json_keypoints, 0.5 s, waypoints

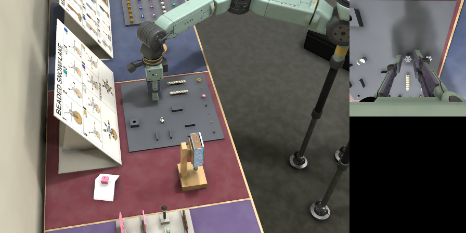R 870 5 28, 0 0 -100, 0 -100 0, 28. Base. Camera 980 1059 1110, -11 -65 -75, -98 17 0
{"arm": {"points": [869.4, 4.6, 148.4, 869.8, 28.3, 28.4, 869.8, -19.2, 28.4]}, "base": [0.0, 0.0, 0.000]}

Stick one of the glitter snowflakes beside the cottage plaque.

{"arm": {"points": [869.2, 4.4, 148.3, 869.8, 21.2, 28.4, 869.5, -12.3, 28.3]}}
